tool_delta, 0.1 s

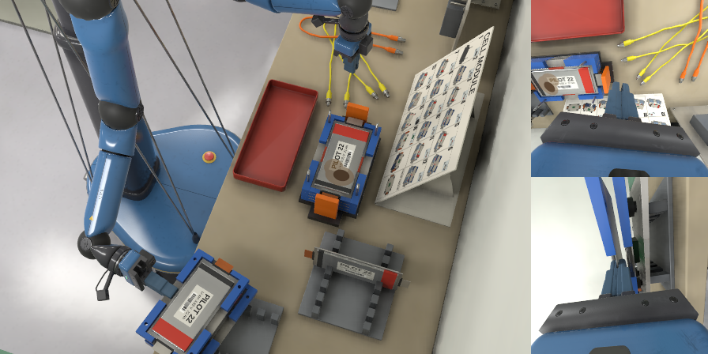R -235 1581 585, 84 -2 -55, 2 100 -1, 2. L 188 1479 1131, 4 100 -3, 55 0 83, 4. Base. Camera 1677, -1 87 48, 100 2 0

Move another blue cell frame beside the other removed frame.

R500505499502501500498 L501501500500500500503 B500500500
